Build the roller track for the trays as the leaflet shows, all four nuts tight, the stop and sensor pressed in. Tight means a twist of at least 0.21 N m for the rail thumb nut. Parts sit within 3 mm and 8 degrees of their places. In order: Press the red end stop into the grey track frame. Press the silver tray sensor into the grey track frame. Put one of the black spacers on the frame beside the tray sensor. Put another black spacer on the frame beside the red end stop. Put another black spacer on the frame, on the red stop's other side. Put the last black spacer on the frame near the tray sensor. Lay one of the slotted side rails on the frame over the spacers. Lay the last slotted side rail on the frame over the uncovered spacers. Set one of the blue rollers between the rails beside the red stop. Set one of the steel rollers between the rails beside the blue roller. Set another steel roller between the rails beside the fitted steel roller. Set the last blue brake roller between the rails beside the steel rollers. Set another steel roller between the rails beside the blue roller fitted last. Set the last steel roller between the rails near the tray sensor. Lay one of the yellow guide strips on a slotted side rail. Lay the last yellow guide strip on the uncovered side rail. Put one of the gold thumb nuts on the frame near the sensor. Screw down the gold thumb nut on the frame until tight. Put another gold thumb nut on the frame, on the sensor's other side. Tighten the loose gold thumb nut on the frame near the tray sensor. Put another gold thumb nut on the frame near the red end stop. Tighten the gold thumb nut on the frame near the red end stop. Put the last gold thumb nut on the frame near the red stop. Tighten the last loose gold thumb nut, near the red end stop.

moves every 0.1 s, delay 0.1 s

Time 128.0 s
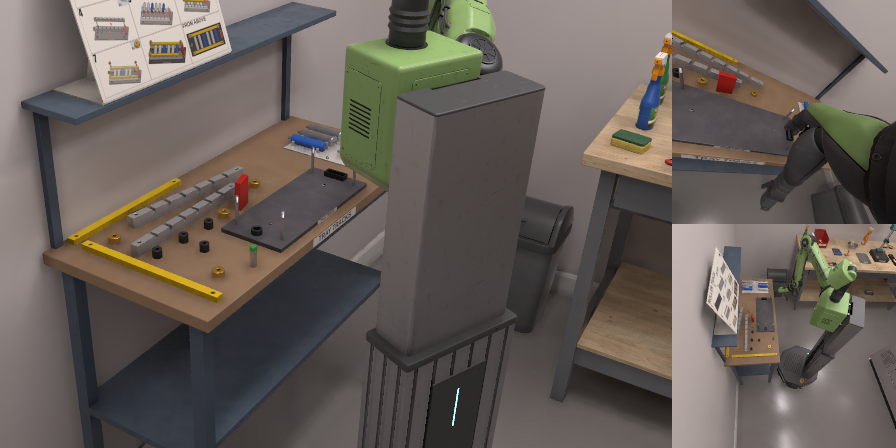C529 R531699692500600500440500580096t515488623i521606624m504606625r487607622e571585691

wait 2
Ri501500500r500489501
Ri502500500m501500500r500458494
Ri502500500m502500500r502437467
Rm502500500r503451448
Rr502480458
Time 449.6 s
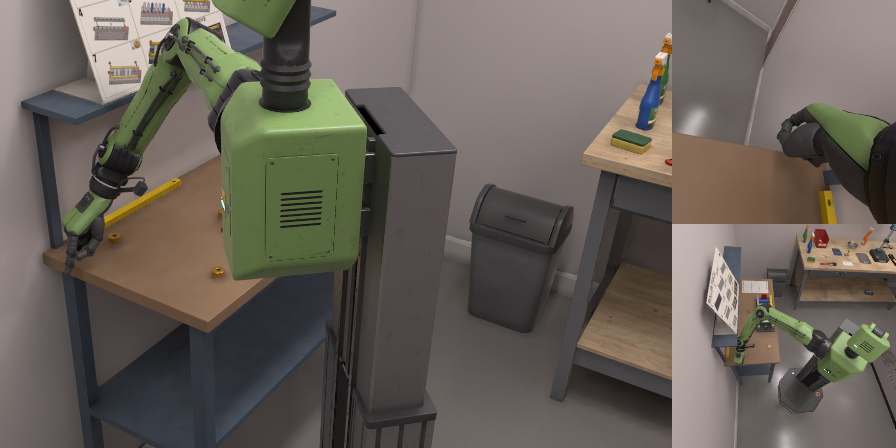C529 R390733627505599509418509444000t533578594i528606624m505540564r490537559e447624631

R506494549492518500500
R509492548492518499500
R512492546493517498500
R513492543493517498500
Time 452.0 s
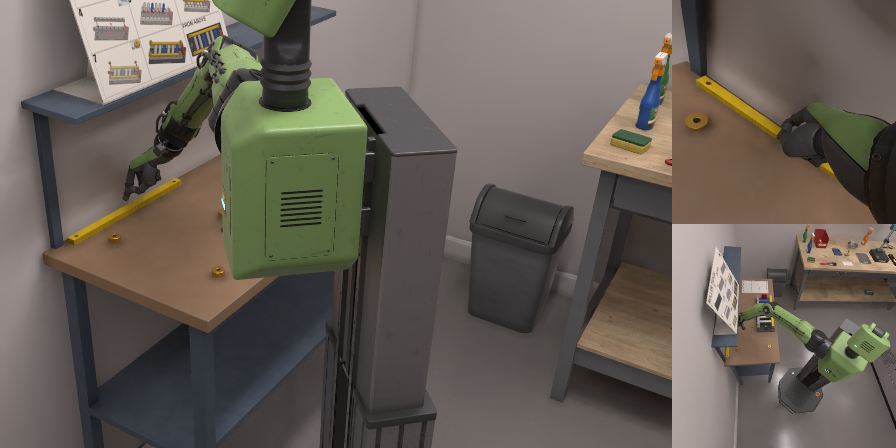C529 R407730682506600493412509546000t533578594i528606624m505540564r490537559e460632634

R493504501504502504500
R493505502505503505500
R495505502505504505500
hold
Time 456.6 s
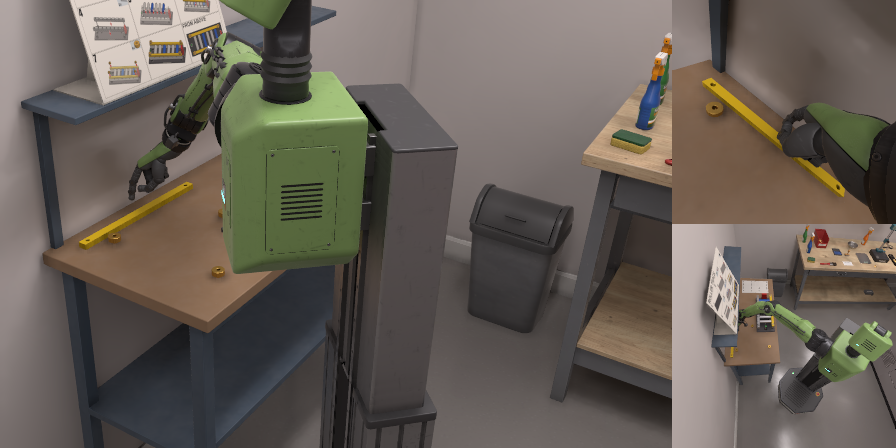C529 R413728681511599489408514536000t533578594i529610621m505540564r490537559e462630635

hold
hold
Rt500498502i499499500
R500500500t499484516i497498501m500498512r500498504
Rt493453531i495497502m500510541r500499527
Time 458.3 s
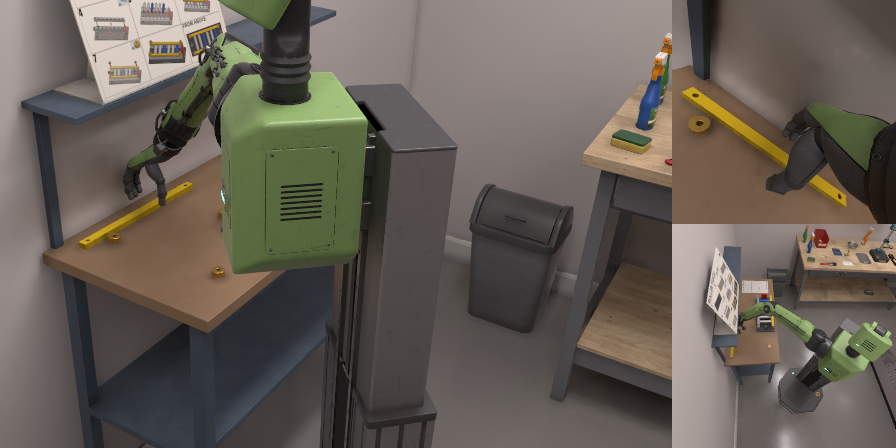C529 R405729682503600497412504547059t515511624i521586625m504586625r488586622e461630634

R490500499503504503500t500511500i500488500m500488500r500488500
R496500499t500507500i500489500m500488500r500488500
Rt500501500i500499500m500499500r500494500
R500499500t500506499i500496500m500499500r500496500
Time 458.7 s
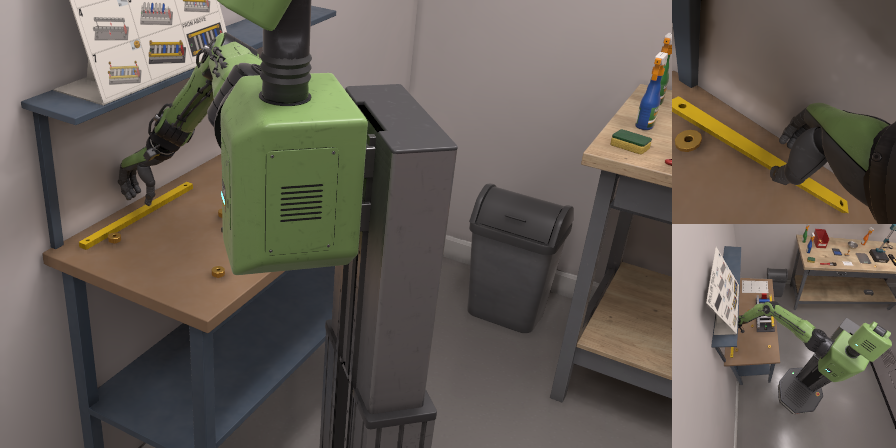C529 R402729681501600500414501551036t515522624i521573625m504574625r488573622e460630634

Rt500499500i500499500m500499500
R500500500t500503500i500496500m500496500
R500503500t500499500m500496500e501504500
R500505500t500504500i500497500m500499500e500506500
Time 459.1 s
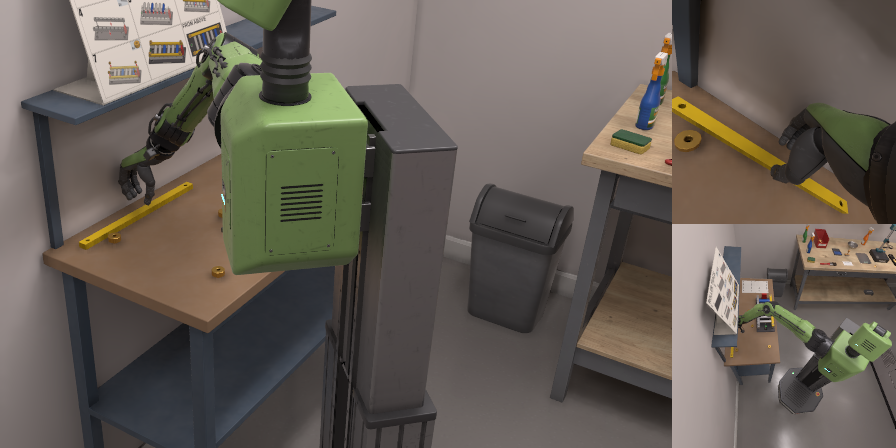C529 R402730682500600500414500550032t515524624i521570625m504572625r488571622e460631634

R500504500t500499500i501500500m500499500
Ri500501500
Ri500501500
hold
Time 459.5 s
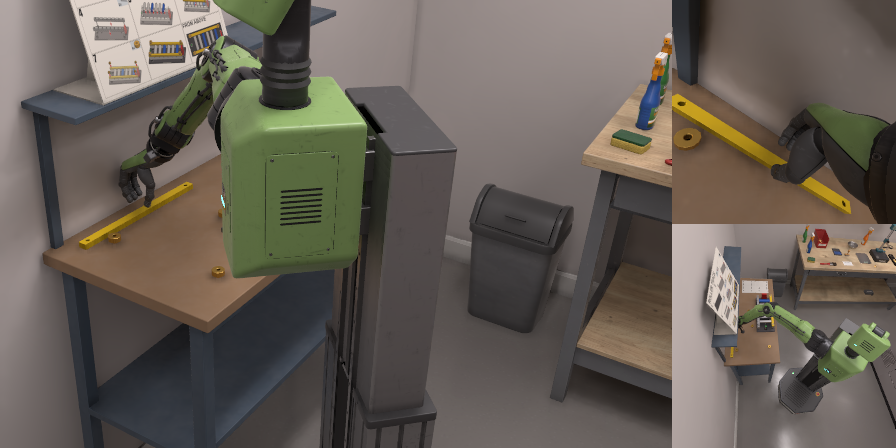C529 R402731682500600500414500550032t515523624i521570625m504571625r488571622e460632634

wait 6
R500501499
R500501499500501501500
hold
R500500499500500500500
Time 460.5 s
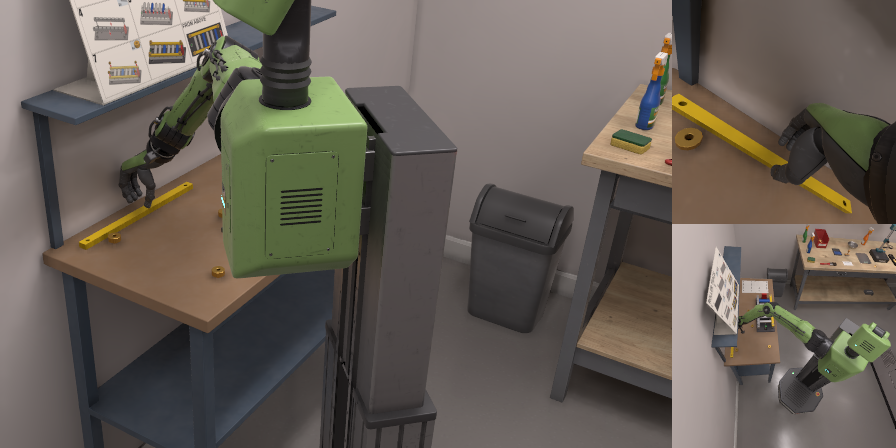C529 R402731681500600500414500551032t515523624i521570625m504571625r488571622e461632634

hold
hold
R500500500
R500505500e500505500
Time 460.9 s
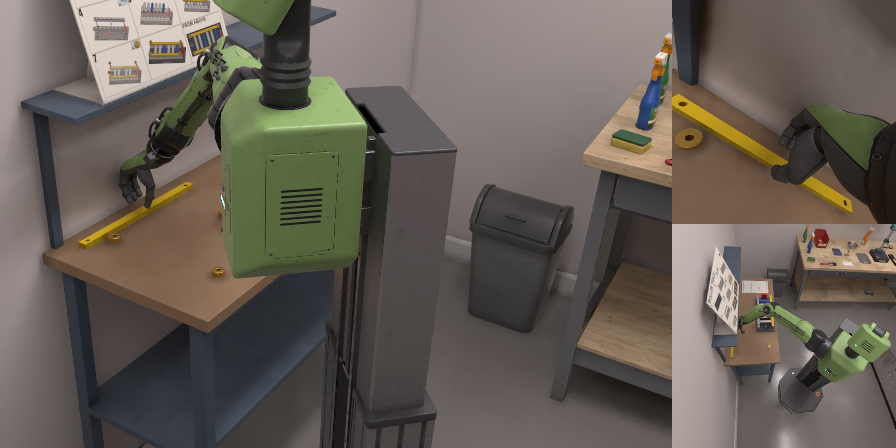C529 R402731681500600500414500551032t515523624i521570625m504571625r488571622e461632634

R500512500e500513500
R500517500e500517500
R499515501e500515500
R499508500
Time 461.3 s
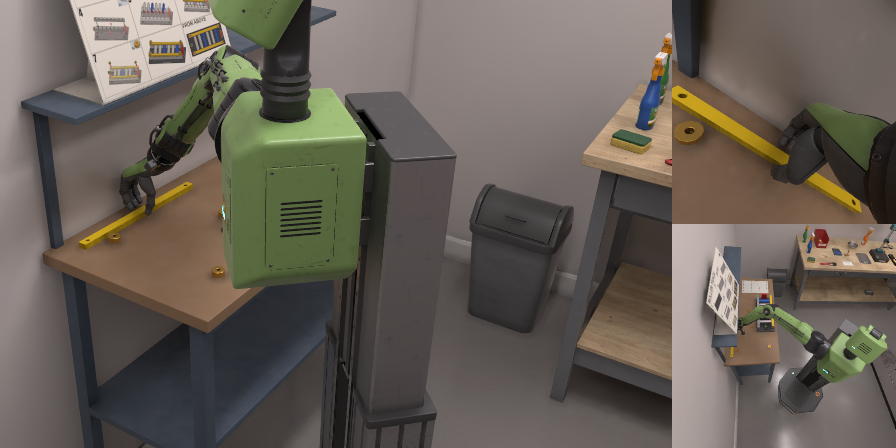C529 R402737681500600500414500551032t515523624i521570625m504571625r488571622e461638634

hold
R501499499
hold
hold
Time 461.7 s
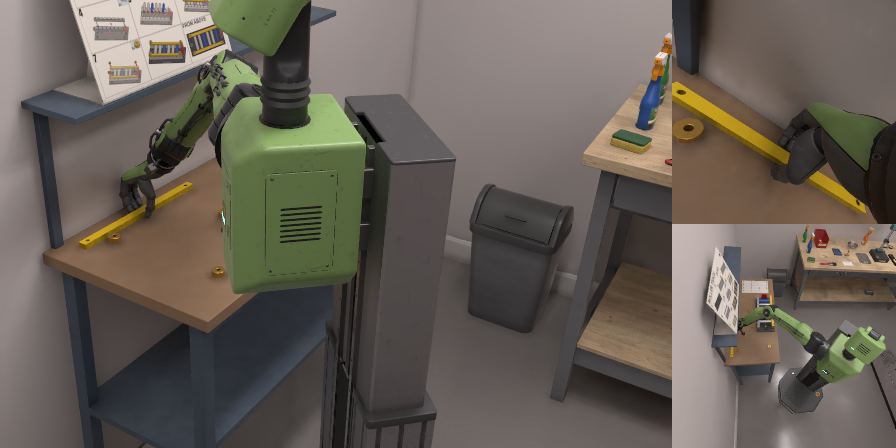C529 R402737681500600500414500551032t515523624i521570625m504571625r488571622e461639634

Rt500502500i500497500m500498500r500497500
Rt500505500i500495500m500495500r500494500
Ri500495500
Rt500504500i500495500m500495500r500494500
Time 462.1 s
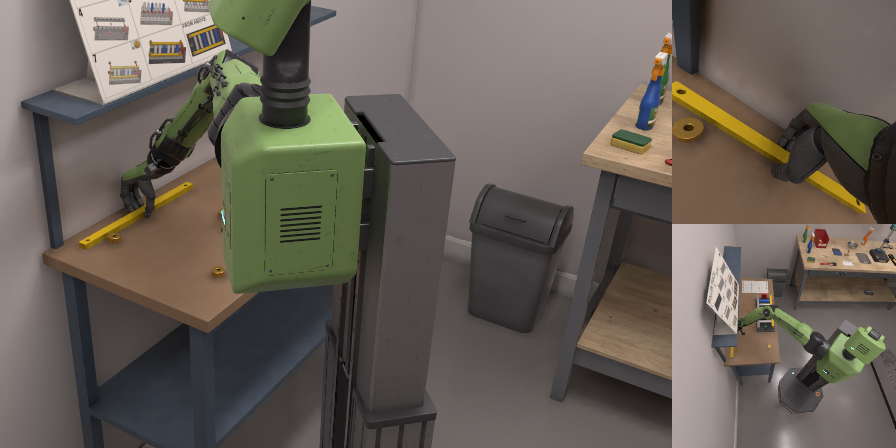C529 R402738681500600500414500551024t515527624i521566625m504567625r488566622e461639634

Rt500504500i500495500m500495500r500494500
Rt500504500i500495500m500495500r500494500
Rt500504500i500494500m500495500r500494500
Rt500499500i500499500m500495500r500500499
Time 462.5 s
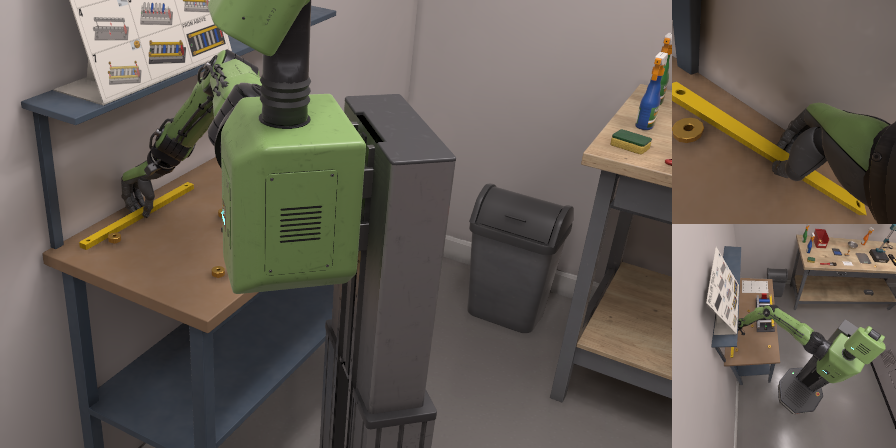C529 R402738681500600500414500551017t515529625i521561626m504561626r487560622e461639634

R500500500t500504499i500498499m500500499r500498499
Rt500510497i500496498m500500499
Rt501512497i500495498r500499500
Rm500498499r500498499
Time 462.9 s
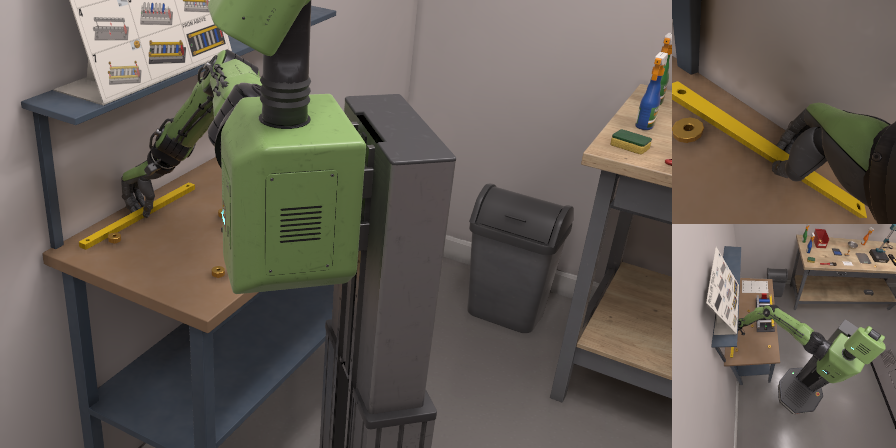C529 R402738681500600500414500551016t515530624i521561625m504561625r487560622e461639634

Rt500509498
hold
hold
R500498500
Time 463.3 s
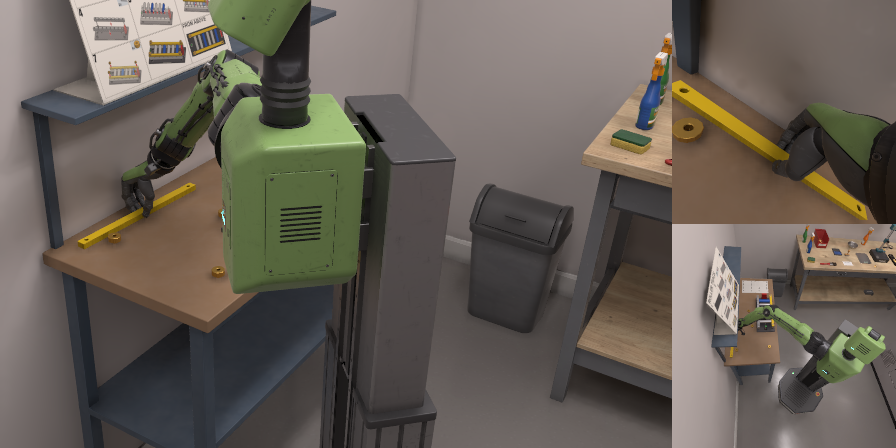C529 R402738681500600500414500551016t516530624i522561625m504561625r487560621e461639634

R500492500e500493500
R500484500e500484500
R500477499e499478500
R501475499e499476500
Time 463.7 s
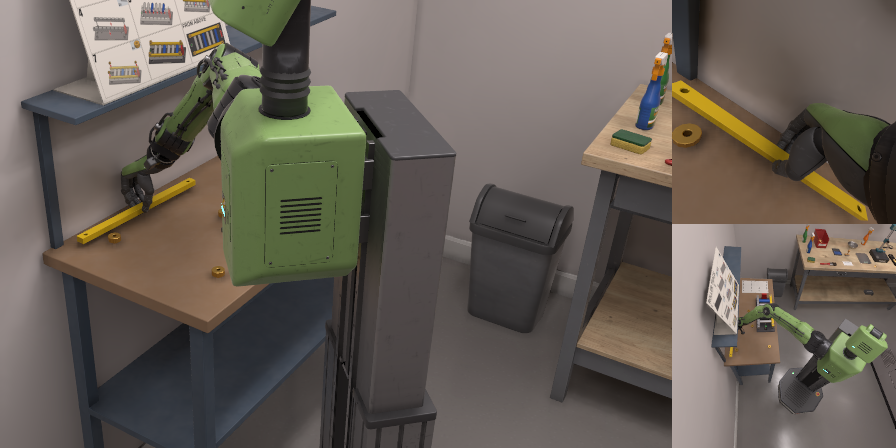C529 R401732681500600500414500551016t516530624i522561625m504561625r487560621e461633634

R501479499e501479500
R501487499e501487500
hold
hold
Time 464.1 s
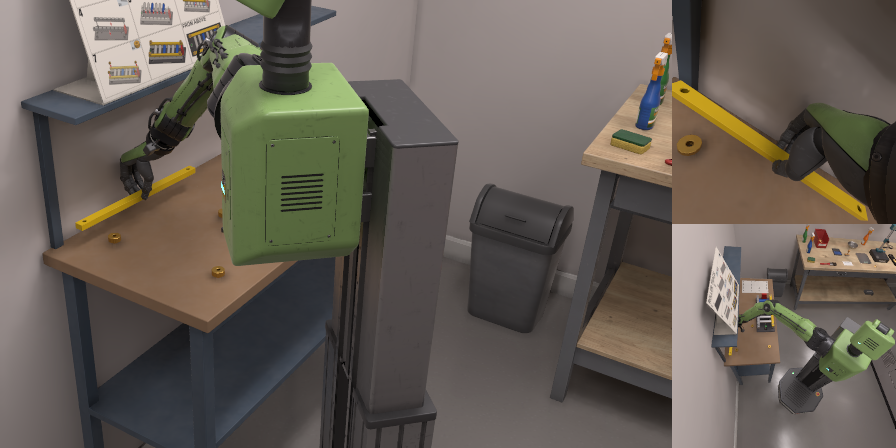C529 R402726681500600500414500551016t516530624i522561625m504561625r487560621e461627634

hold
hold
hold
R499504487499498500500
R496509474497496499500
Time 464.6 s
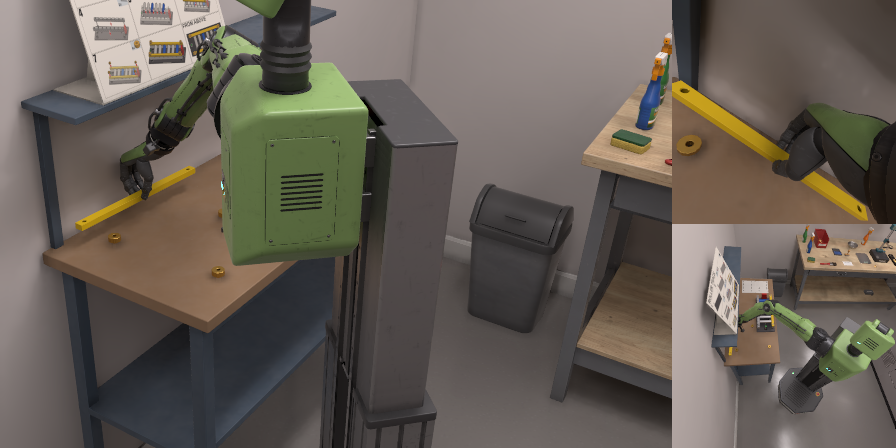C529 R402726681500600500414500551016t516530624i522561625m504561625r487560621e461627634

R490508462495495498500
R483504457494493499500
R479500453494491499500
R479498454496490499500
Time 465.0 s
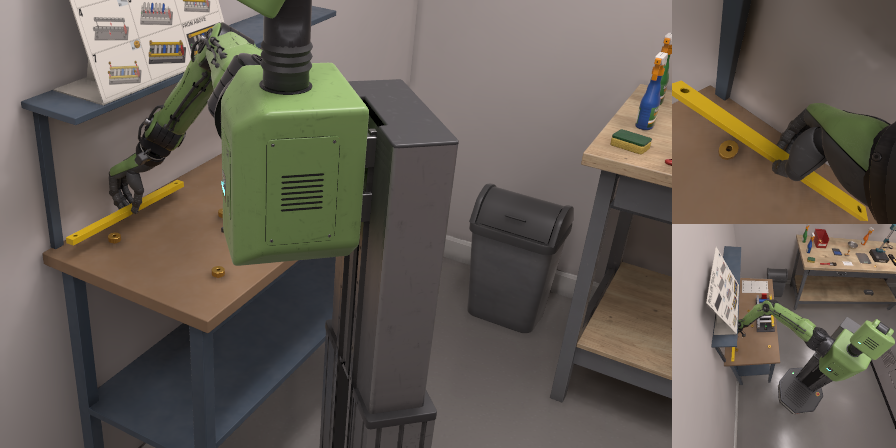C529 R396729664502600492410505542016t516530624i522561625m504561625r487560621e457624634

R481498457502489500500
R484499461507489502500
R491501467507492503500
R498503474504496503500
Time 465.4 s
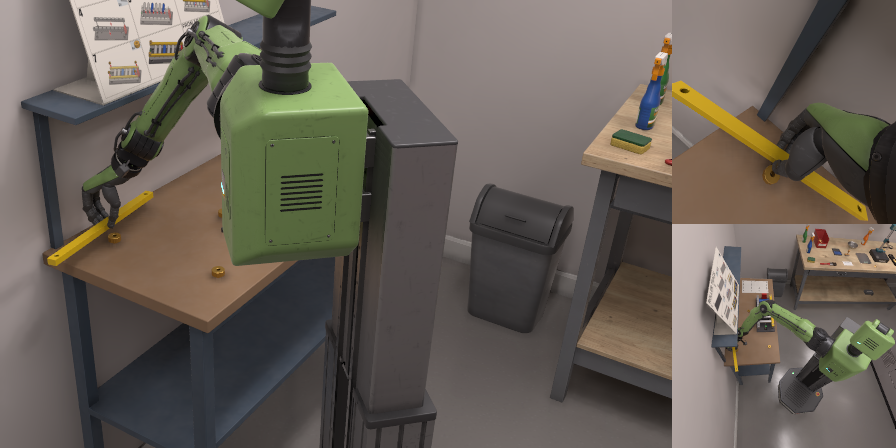C529 R387729647502600497404503528016t516530624i522561625m504561625r487560621e453622633

R502502485502499502500
hold
R500500499
R499500500499500500500
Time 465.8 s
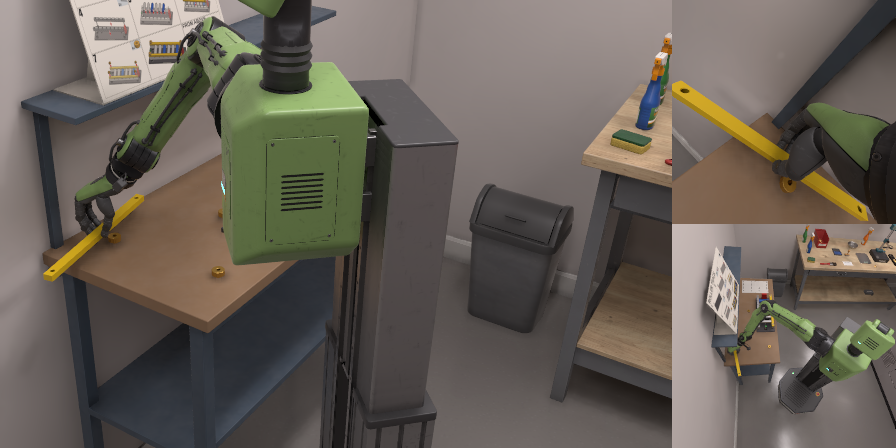C529 R387730642500600501404500527016t516530624i522561625m504561625r487560621e454623633

hold
R500500500
hold
hold
R500497500
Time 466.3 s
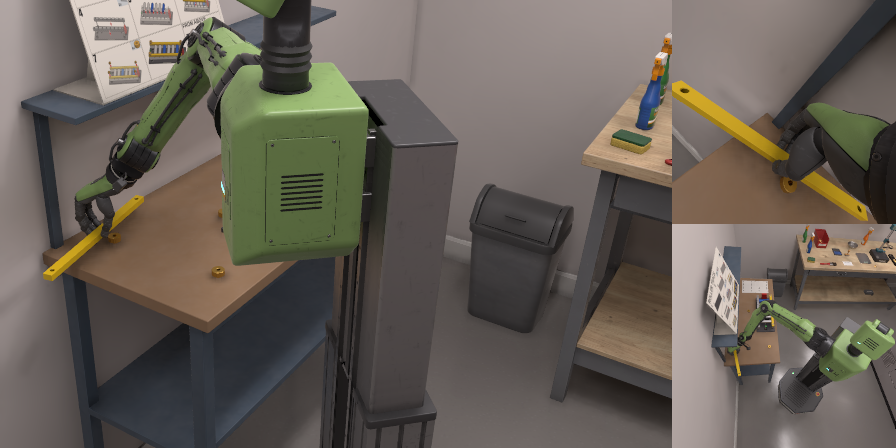C529 R387730642500600500404500526016t516530624i522561625m504561625r487560621e454623633

R500491499e500491500
R500485499e500485500
R501484499e500484500
R501489500e501490500
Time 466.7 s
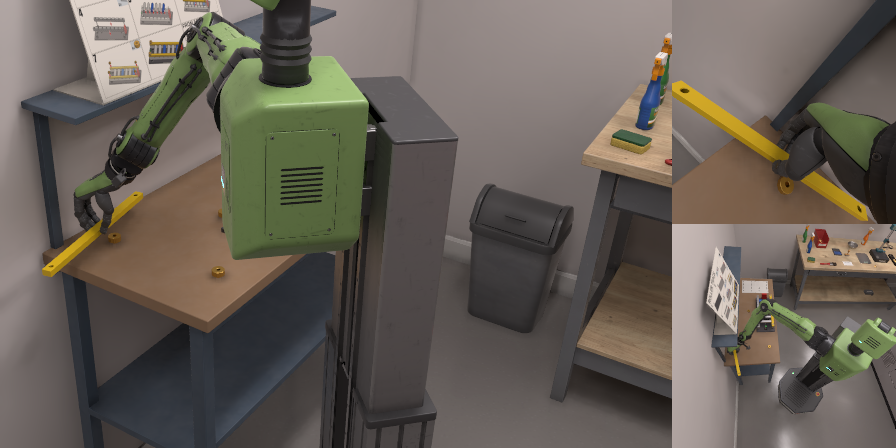C529 R387726642500600500404500526016t516530624i522561625m504561625r487560621e454618633

Re500497500
hold
hold
hold
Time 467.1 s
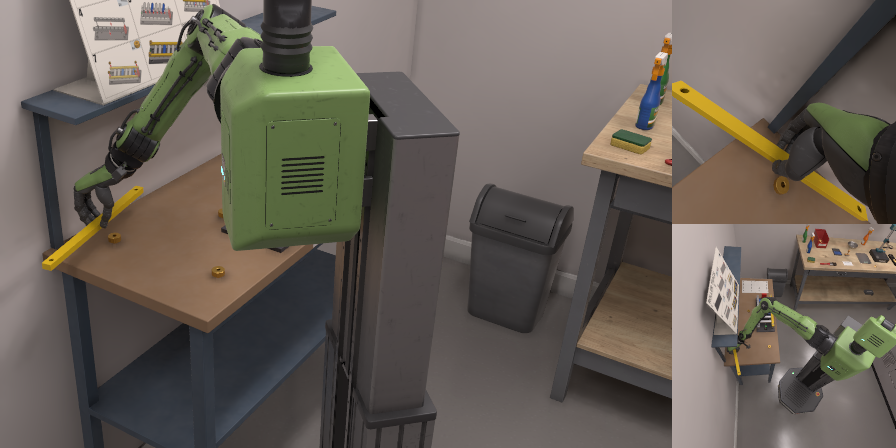C529 R387724642500600500404500527016t516530624i522561625m504561625r487560621e454617633

hold
B498500494
B493500481
R501500501 B486500463
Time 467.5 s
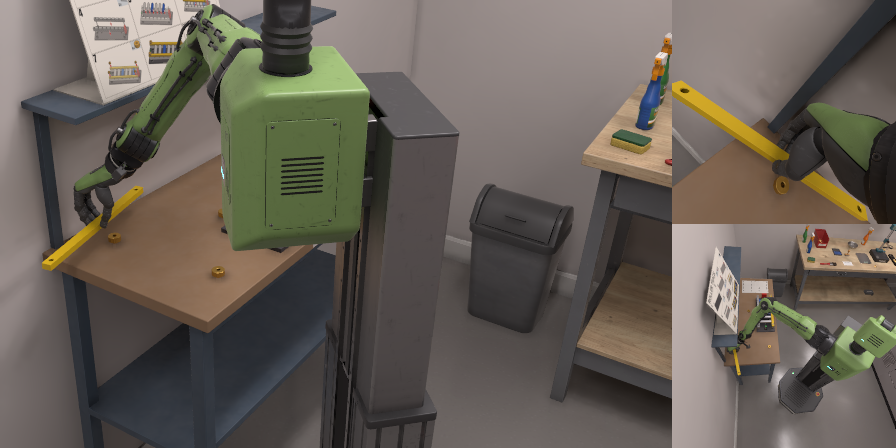C529 R389724643500600500404500528016t516530624i522561625m504561625r487560621e458617635

B480501447
R505500502 B477501438
B476501437
B478501443
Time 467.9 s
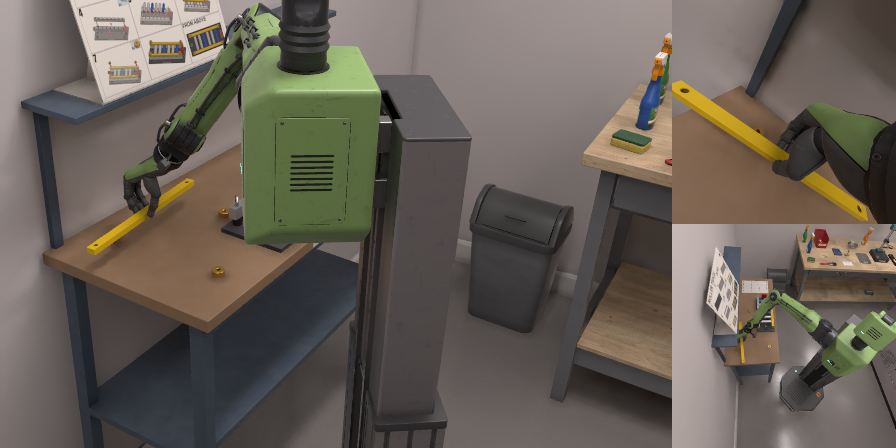C529 R420724662500600500409500542016t516530624i522561625m504561625r487560621e489618642

B483501455
R497499498 B489500472
hold
R496500499
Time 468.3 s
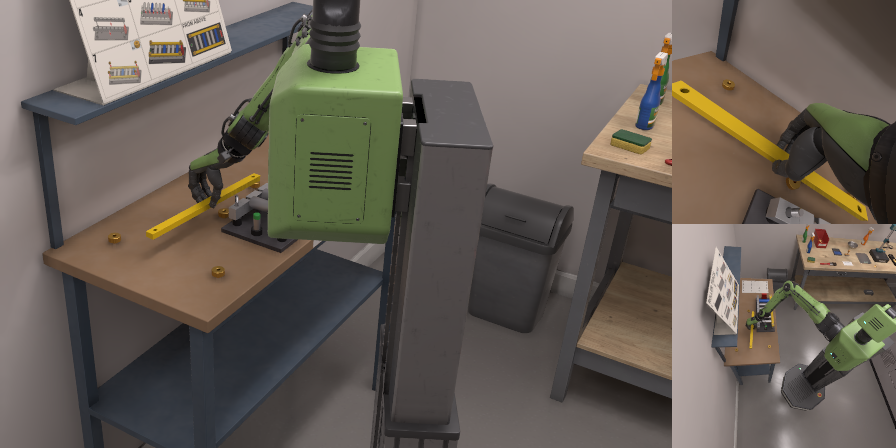C529 R444724672499600500415500553016t516530624i522561625m504561625r487560621e506618645

hold
Rt499510497m500499500r501498499
hold
hold
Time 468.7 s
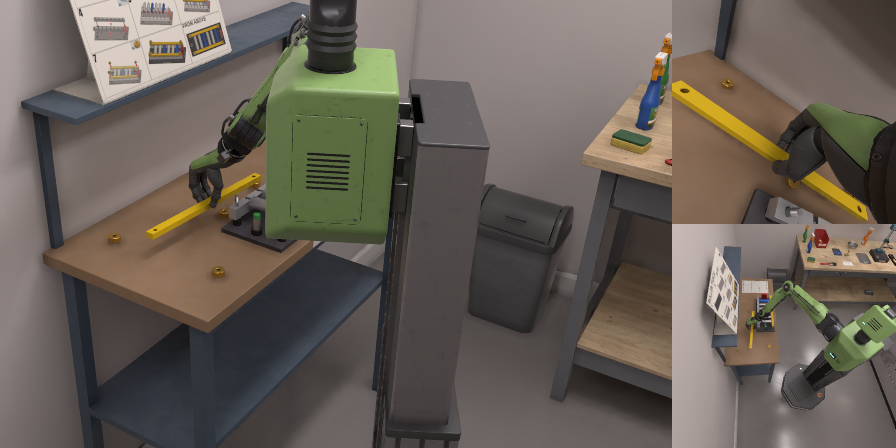C529 R442724672500600500415500552016t516530624i522561625m504561625r488560621e505617644

hold
hold
R506500513500500499500
R514499527500499499500
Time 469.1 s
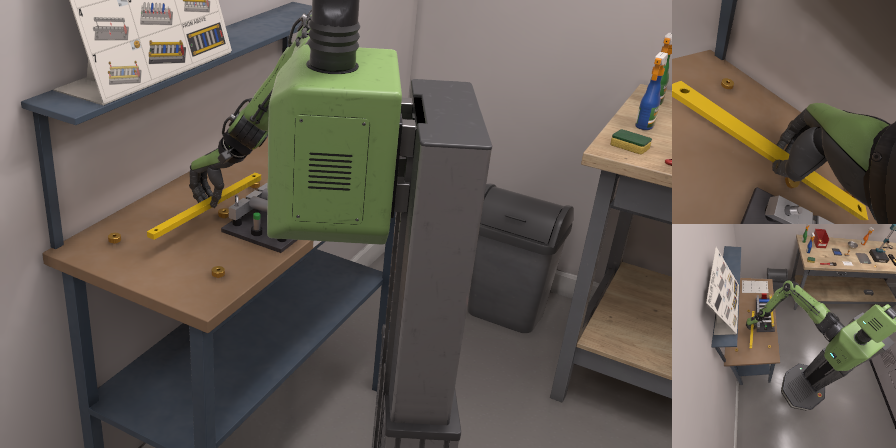C529 R443724672500600500415500552016t515530624i522561625m504561625r488560621e505617644

R521497538499499499500
R525494543499499498500
R528491544500499498500
R529487542501499498500
